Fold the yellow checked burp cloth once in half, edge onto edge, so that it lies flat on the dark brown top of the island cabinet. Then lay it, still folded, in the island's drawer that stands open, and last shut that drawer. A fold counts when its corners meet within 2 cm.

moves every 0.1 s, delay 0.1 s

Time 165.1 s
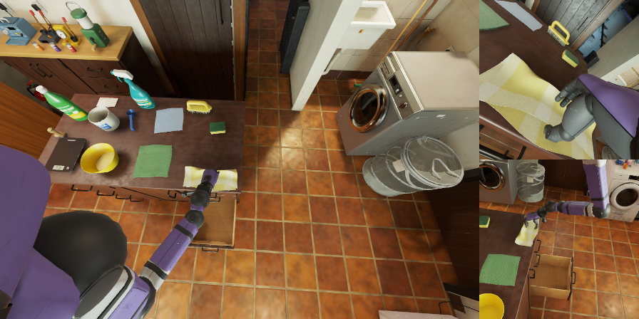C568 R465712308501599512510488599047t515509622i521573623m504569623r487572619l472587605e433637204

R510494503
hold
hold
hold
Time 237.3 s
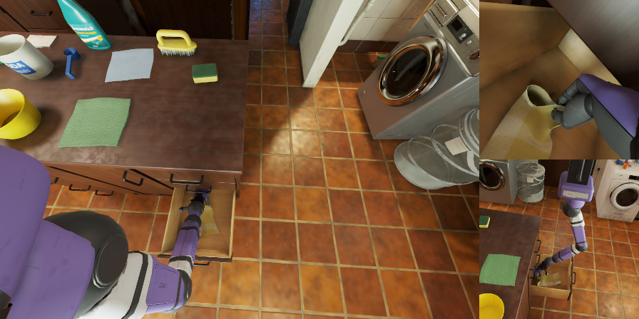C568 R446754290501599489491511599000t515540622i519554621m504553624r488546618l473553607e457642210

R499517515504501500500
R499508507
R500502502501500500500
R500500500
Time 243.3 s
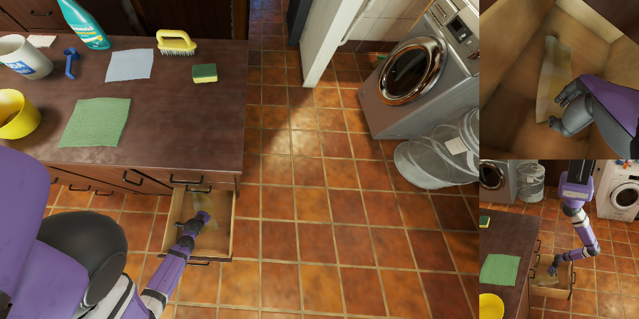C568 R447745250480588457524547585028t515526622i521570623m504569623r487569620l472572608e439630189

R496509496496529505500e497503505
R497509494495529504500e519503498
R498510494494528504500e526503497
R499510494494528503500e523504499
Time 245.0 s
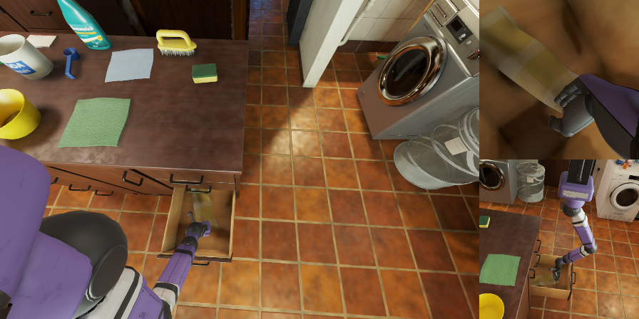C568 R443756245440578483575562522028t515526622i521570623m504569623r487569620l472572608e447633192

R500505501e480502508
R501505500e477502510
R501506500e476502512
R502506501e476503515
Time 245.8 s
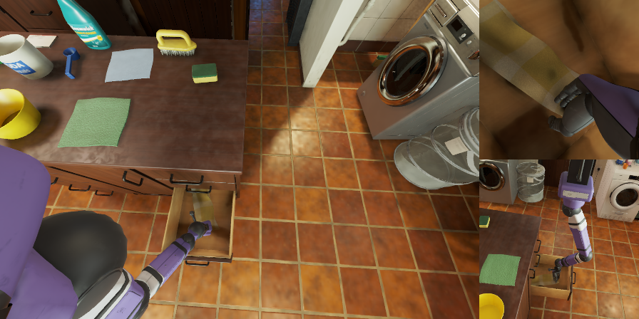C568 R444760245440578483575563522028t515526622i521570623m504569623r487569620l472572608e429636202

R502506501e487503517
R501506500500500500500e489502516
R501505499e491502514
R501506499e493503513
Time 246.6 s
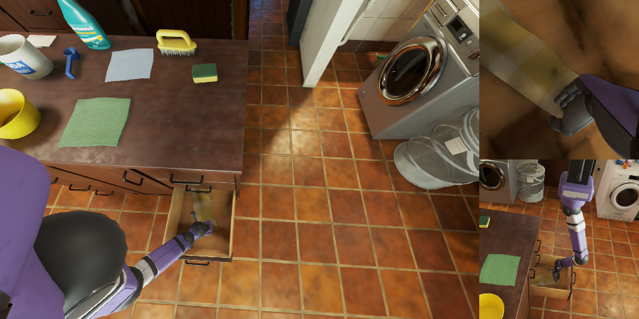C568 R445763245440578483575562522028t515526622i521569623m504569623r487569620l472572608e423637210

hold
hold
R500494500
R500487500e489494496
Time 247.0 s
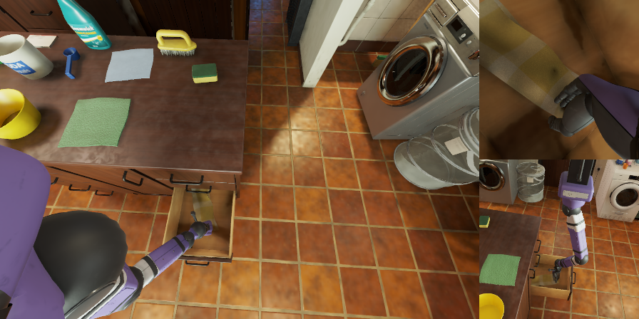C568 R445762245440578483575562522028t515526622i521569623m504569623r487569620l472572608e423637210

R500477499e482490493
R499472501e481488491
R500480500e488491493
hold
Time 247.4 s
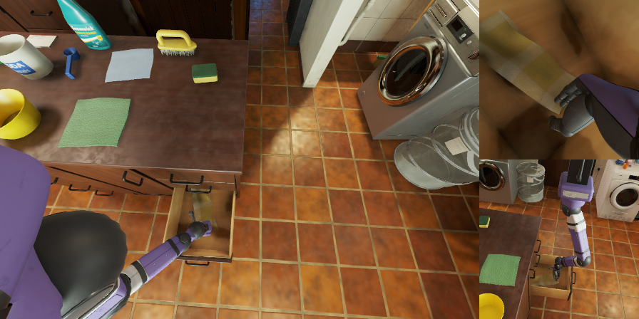C568 R445752245440578483575562522028t515526622i521569623m504569623r487569620l472572608e416632207

hold
R500500501
hold
hold
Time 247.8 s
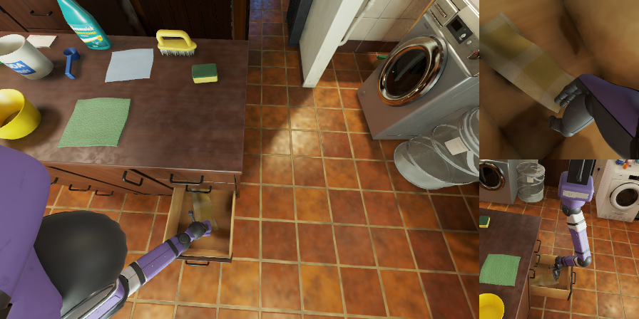C568 R445752245440578483575562522028t515526622i521569623m504569623r487569620l472572608e416632207

R499502500
R498504500500501501500
R497505501
R495506502501501501500
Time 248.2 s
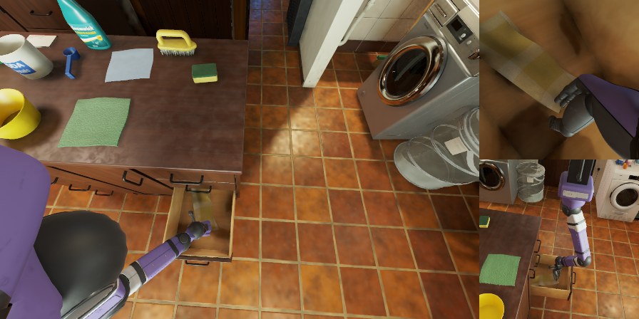C568 R444753245439578484575563522028t515526622i521569623m504569623r487569620l472572608e416632207

R496508500501501501500
R496509501500502501500
R498509502
R501509500500500500500
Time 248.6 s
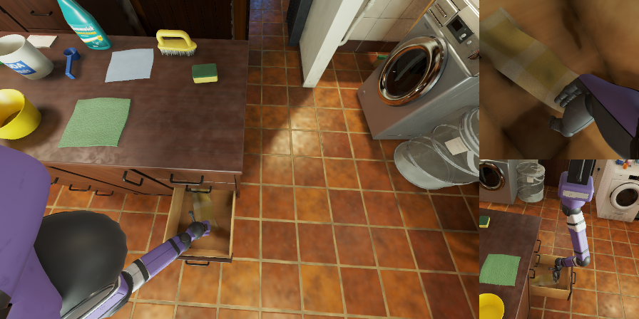C568 R442757246438577485574564521028t515526622i521569623m504569623r487569620l472572608e418634208

R502509500
R502509502
R503509501
R502508500
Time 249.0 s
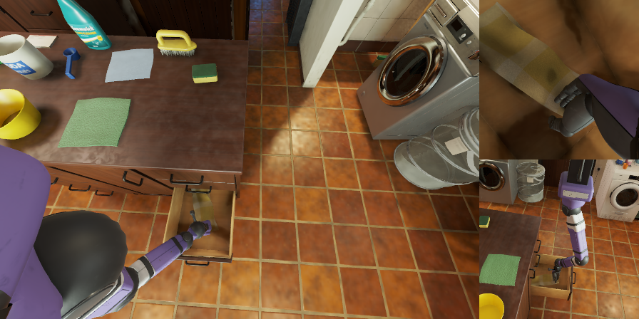C568 R443760246438577485574564521028t515526622i521569623m504569623r487569620l472572608e420636210

R501506500e506503501
R501504500
hold
R499501501500500500500e503500498
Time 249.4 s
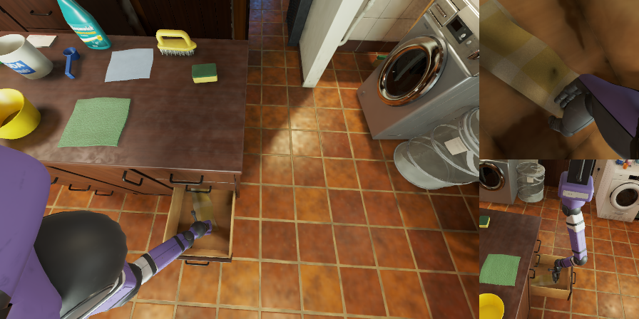C568 R444763246438577485574564521027t515526622i521568623m504569623r487569620l472572608e421637213

R500499500m500501500
R501498499
R499497500
R499496500
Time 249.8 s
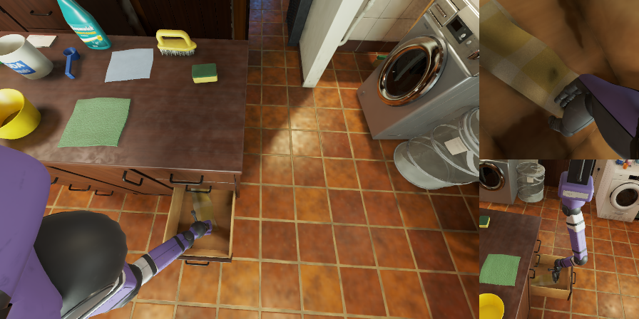C568 R444762246438577485574564521028t515526622i521569623m504569623r487569620l472572608e422637212

R500495499
R500495500
R500495501
R500495500
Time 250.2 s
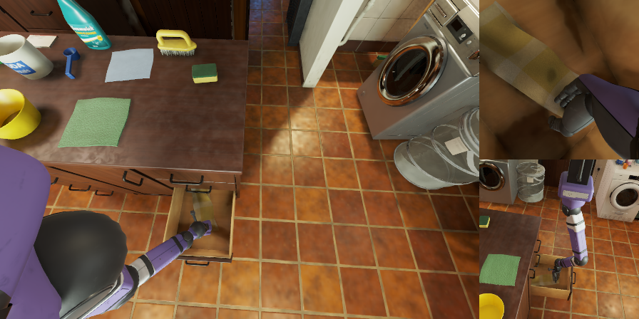C568 R443760246438577485574564521028t515526622i521569623m504569623r487569620l472572608e420636211

R500494500
R499493499
R499490499e497495491
R499484499
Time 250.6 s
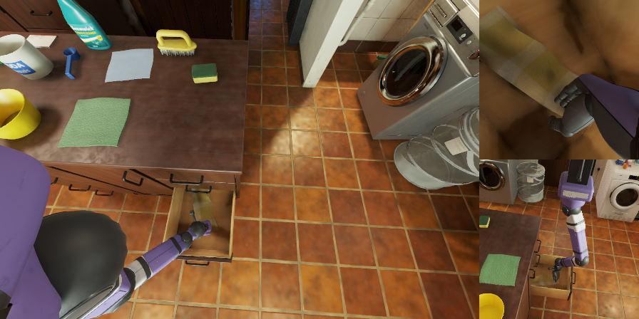C568 R443757246438577485574564521028t515526622i521569623m504569623r487569620l472572608e418634209

R500475498501497499500
R498469497502493498500e488483478
R497468495503488496500e495481469
R499471492504485496500e508481460
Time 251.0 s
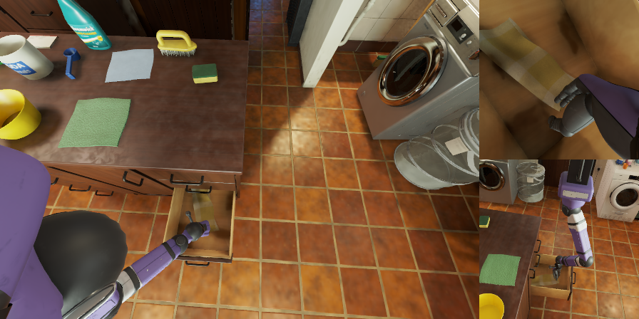C568 R443746245441579482574561527028t515526622i521569623m504569623r487569620l472572608e414630204

R498475492504483496500e518483459
R499478492504482497500
R499481493503482497500
R499483493503482497500
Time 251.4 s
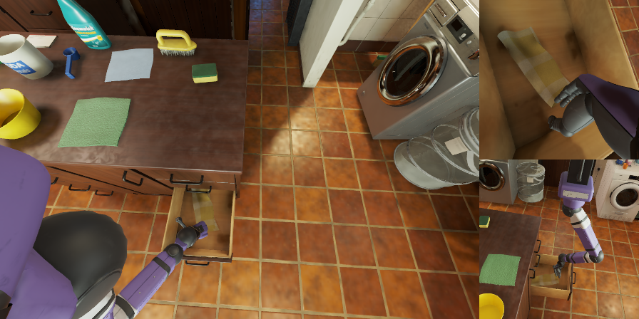C568 R443735241453584472567555551028t515526622i521569623m504569623r487569620l472572608e419621186

R498485494504482497500
R502486491504482497500
R503487492503483497500
R501488495503482498500
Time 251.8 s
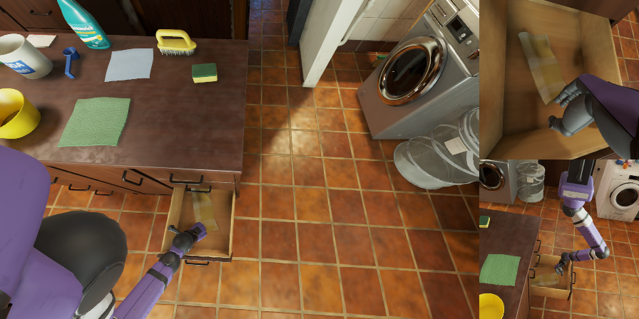C568 R444729237465587465553549569028t515526622i521569623m504569623r487569620l472572608e425615177

R502489494503482497500
R505489492504482497500
R502490495504483497500
R505490495504482497500
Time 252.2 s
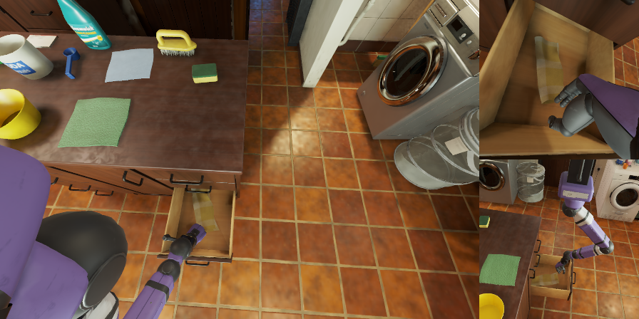C568 R445725235477590463537544582028t515526622i521569623m504569623r487569620l472572608e433612171

R504491496504483497500
R504491495504483497500
R504492496504484497500
R505493497503486497500
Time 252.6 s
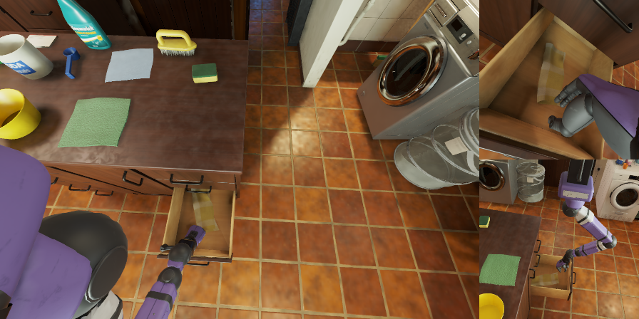C568 R448721233492593464515537592028t515526622i521569623m504569623r487569620l472572608e444607165

R504495498502490498500
R501496499502493499500
R501498499
hold
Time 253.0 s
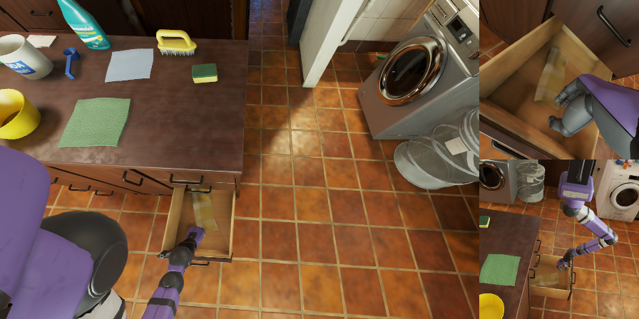C568 R449719233498594466506534594028t515526622i521569623m504569623r487569620l472572608e448605164

R500500500500500500500
hold
R500501500
R503506503499501499500
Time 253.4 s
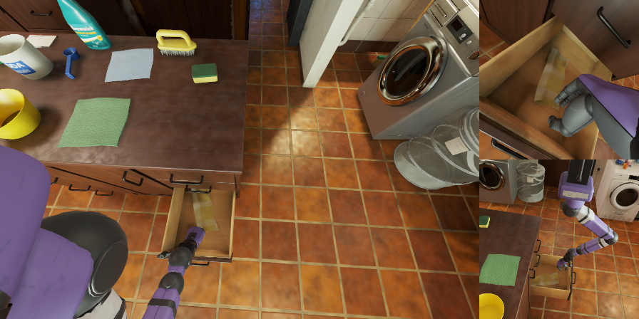C568 R449719232498594466505534594028t515526622i521569623m504569623r487569620l472572608e449605163

R508512506499503498500
R512520510498506497500
R516528512497507496500
R517537514496508496500
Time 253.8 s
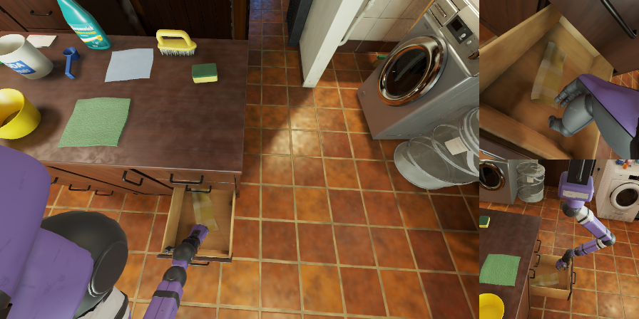C568 R453726235499593464512536593028t515526622i521569623m504569623r487569620l472572608e449609166

R518544513496509496500
R516548512497509496500
R512547512499508496500
R508543511502506497500
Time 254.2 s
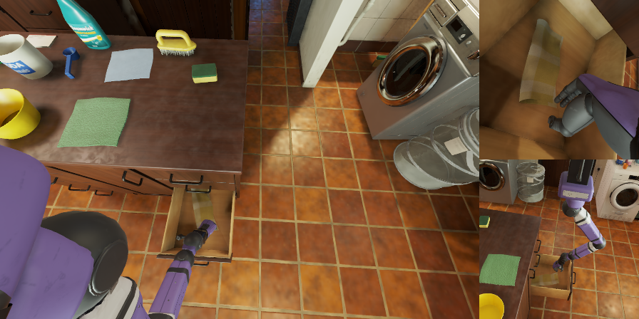C568 R460744240499591460525539588028t515526622i521569623m504569623r487569620l472572608e451623179

R507538508503505498500
R506529504503503499500
R501520502
R500512500
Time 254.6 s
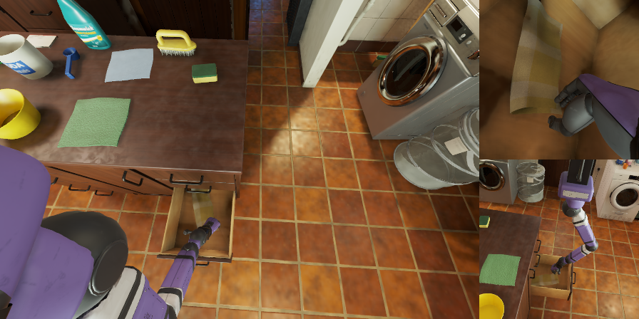C568 R462759244499593463531536588028t515526622i521569623m504569623r487569620l472572608e452632190

R500507500
R501505500
R500504500
R500503500
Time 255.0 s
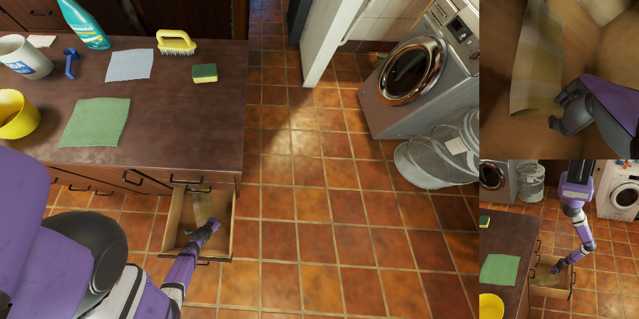C568 R462762243499593463531535588028t515526622i521569623m504569623r487569620l472572608e452634193

R500503500
R500502500
R500501500
hold
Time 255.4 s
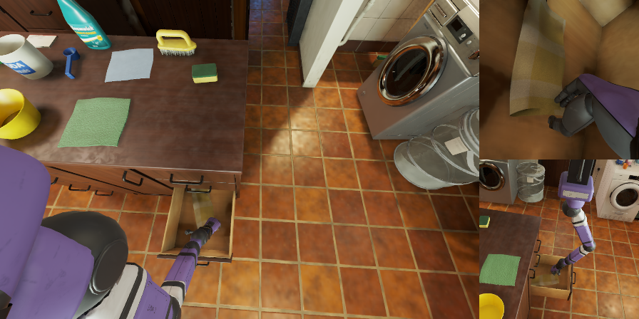C568 R462763243499593463531535588028t515526622i521569623m504569623r487569620l472572608e453635194

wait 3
R500501500
Ri500499500
R500500500
hold
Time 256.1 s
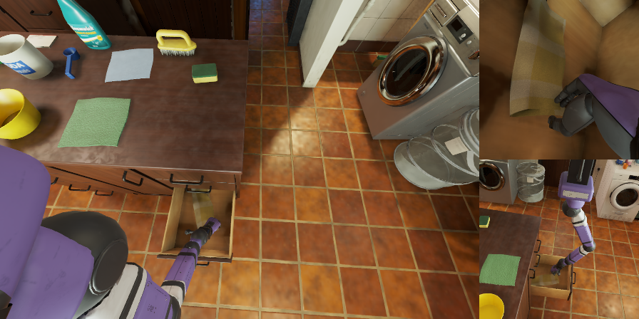C568 R462763244499593463531535588028t515526622i521568623m504569623r487569620l472572608e452635194

hold
Ri501501500
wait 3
R501501500500501499500
hold
R501501500
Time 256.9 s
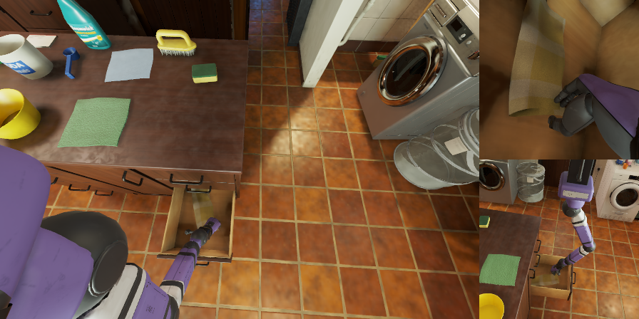C568 R462763243499593463533535588028t515526622i522568623m504569623r487569620l472572608e451635194

R503501498500501499500i499501500
R504501498500502499500
R501501498500502499500
R503501498500501500500i500502500
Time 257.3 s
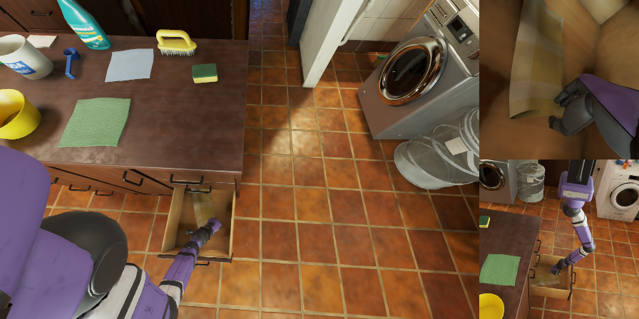C568 R463763243499593464534534587028t515526622i521568623m504569623r487569620l472572608e451635195

R501501499
R501501499500500500500
R499501500
hold
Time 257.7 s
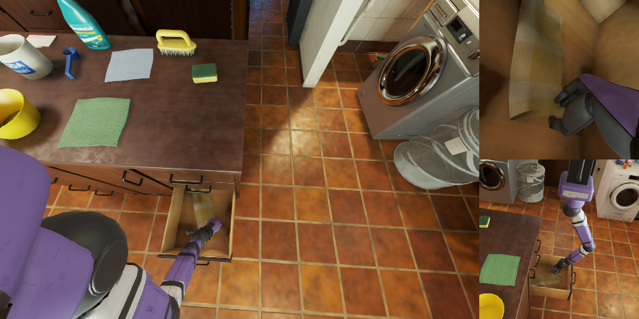C568 R464764243499593464535534587028t515526622i520568623m504569623r487569620l472572608e451635194

Ri501503500
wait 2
R500500500
R500499500i500503501
R501499500500501499500
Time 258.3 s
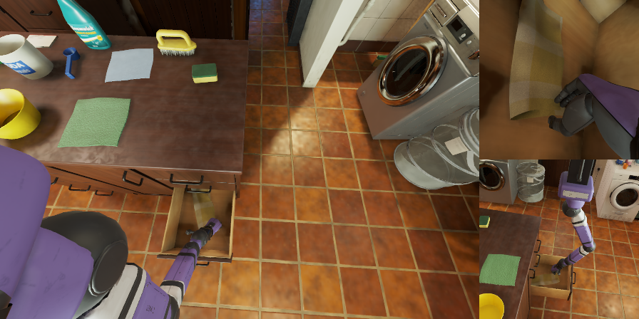C568 R464764243499593464535534587028t515526622i521569622m504569623r487569620l472572608e452635194

R503499499500502499500
R503499499501502499500
R506499498501502499500
R504500498500503499500i500499500
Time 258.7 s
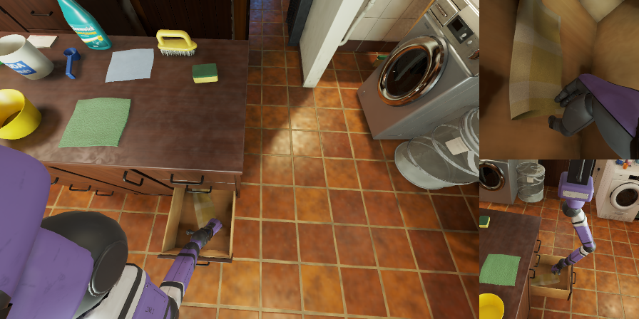C568 R465763242500593464537533587029t515526622i521571623m504569623r487569620l472572608e451635194

R503500499500502499500
R504499499501502499500i500498500
R504499497501502499500
R504499497500503499500
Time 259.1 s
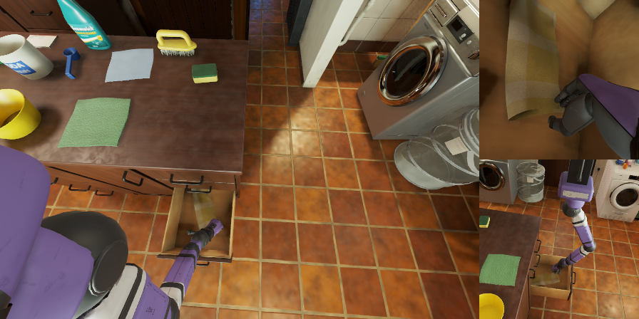C568 R466763242500594465541532586029t515526622i521570623m504569623r487569620l472572608e452634193

R503500498500502499500
R502500500500501499500
R501500499
hold
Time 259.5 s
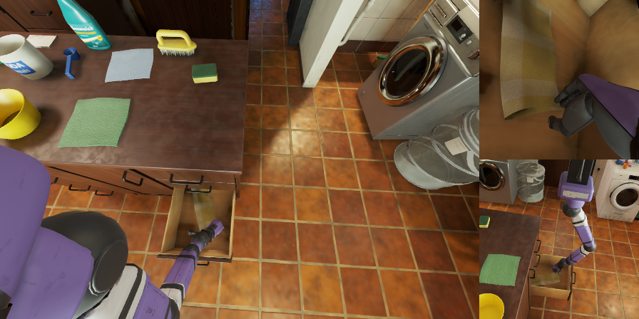C568 R468763241500594465544531584028t515526622i521569623m504569623r487569620l472572608e451634193

hold
R498493500500500501500t500498500i500502500m500501500r500502500l500501500
R493485502500499502500t500494500i500506500m500506500r500506500l500505499
R491481513500496503500
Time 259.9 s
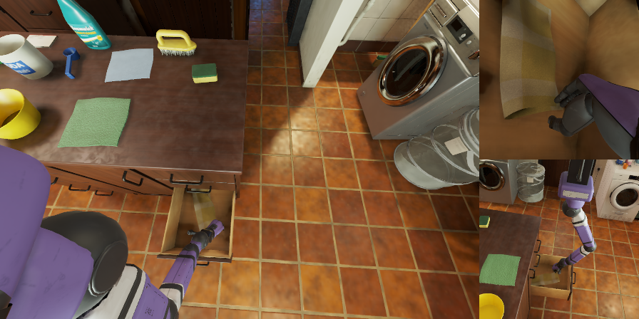C568 R467761241499594465543532584030t515525622i521570623m504570623r487570620l472573608e450633191

R490480528500493503500
R493483544500489502500
R494488549499486501500
R494493539498483500500
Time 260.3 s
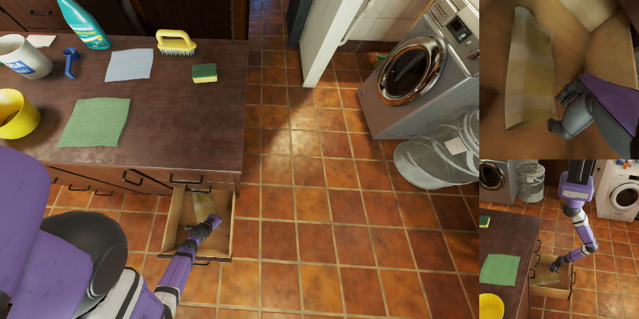C568 R464754251500594465534533588040t515520622i521575623m504575623r487575620l472577607e448633191

R494496525498482499500
R491498511498481500500
R489499507498480500500
R487499506499481500500
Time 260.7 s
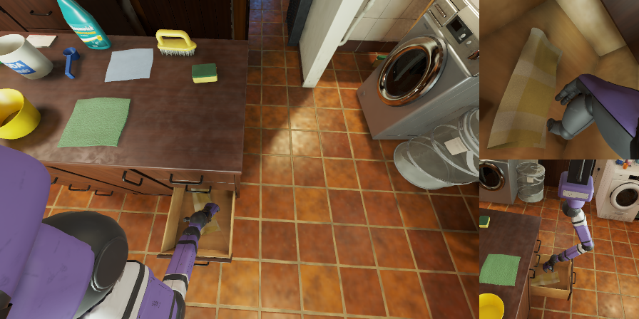C568 R462752263510593463510536593040t515520622i521575623m504575623r487575620l472577607e453636197

R491499504499480500500
R491499502499480500500
R486500503499481501500
R489500503500481500500
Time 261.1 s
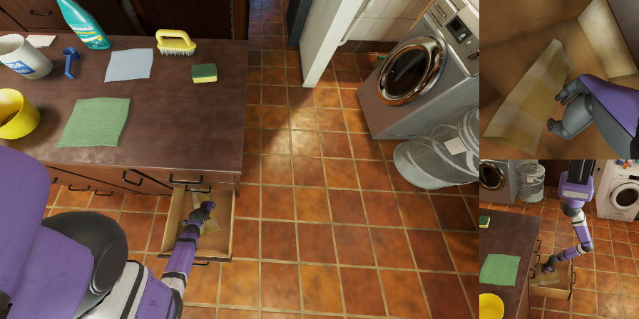C568 R457751265520592466484537591040t515520622i521575623m504575623r487575620l472577607e453637197

R490500503500481500500
R490499502500480500500
R489499504500480500500
R489499504500480500500
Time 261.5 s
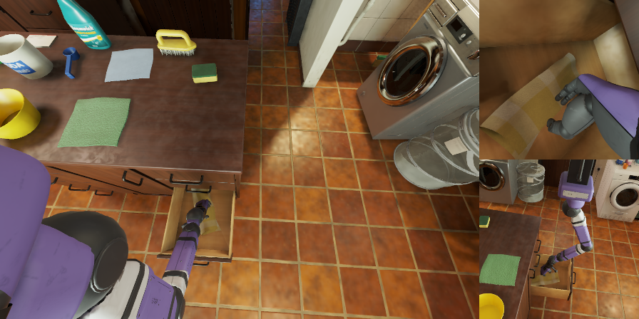C568 R454751266529592473459538583040t515520622i521575623m504575623r487575620l472577607e454637198

R491499504500481500500
R490499503500481500500
R489500503500481500500
R490501502500480500500
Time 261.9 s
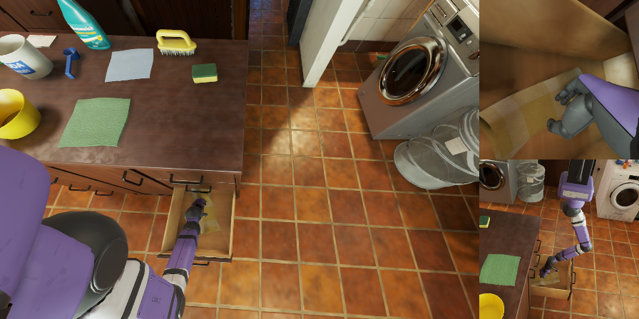C568 R450751268536592482437538568040t515520622i521575623m504575623r487575620l472577607e454638199

R490501501500480500500
R490500500500481500500
R490500500500481500500
R490501500500481500500
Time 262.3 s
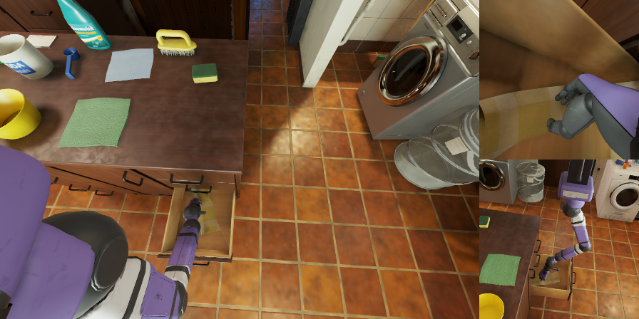C568 R445751269540591494420538547040t515520622i521575623m504575623r487575620l472577607e455639201

R491502500501480501500
R491502500501480501500
R491502499501481500500
R493502500501481500500
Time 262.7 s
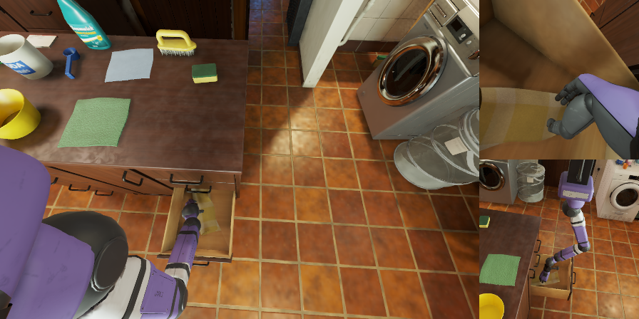C568 R441751270540591508409538520040t515520622i521575623m504575623r487575620l472577607e456640203

R494503501501481500500
R493504503502481500500
R494505503503481500500
R495509498502482500500
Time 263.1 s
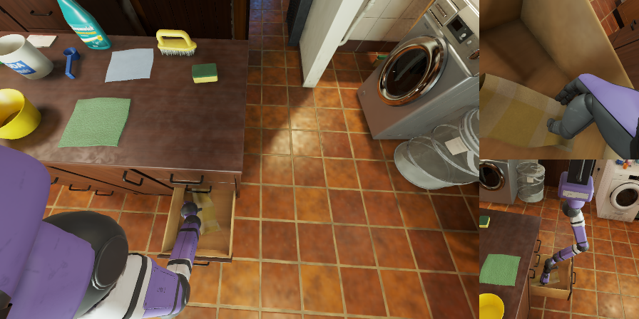C568 R438753271537591519408538498040t515520622i521575623m504575623r487575620l472577607e456640205

R495512494501484501500
R497512494500487501500
R498510496500492500500
R499509497500496500500
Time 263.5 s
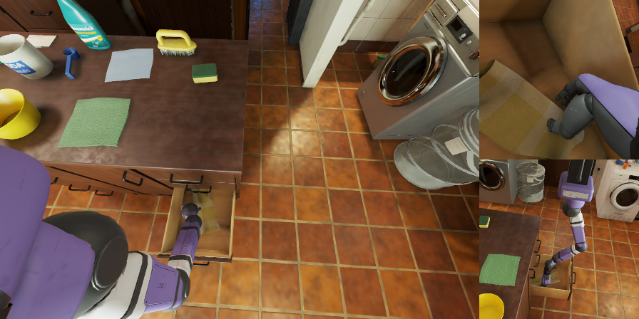C568 R436757269530591530411538476040t515520622i521575623m504575623r487575620l472577607e456642209

R500510499
R500509500
R500508500
R500507499
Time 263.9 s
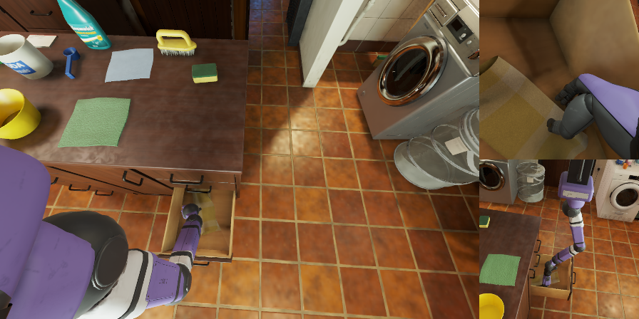C568 R436761269530591530411538474040t515520622i521575623m504575623r487575620l472577607e456643212

R500506500
hold
R500502501
R501502501
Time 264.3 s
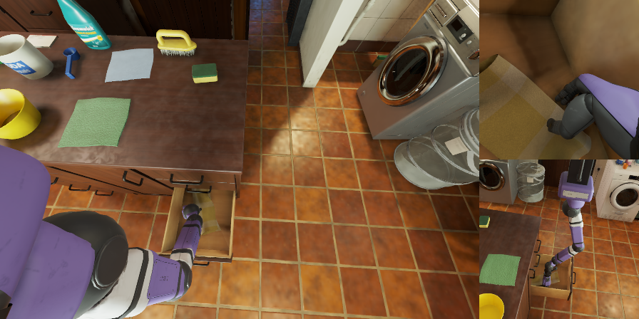C568 R436763269529591530411538474039t515520622i521574623m504575623r487575620l472577607e456643213

Ri500502500
hold
Ri500503500
hold
R505501502i500504500
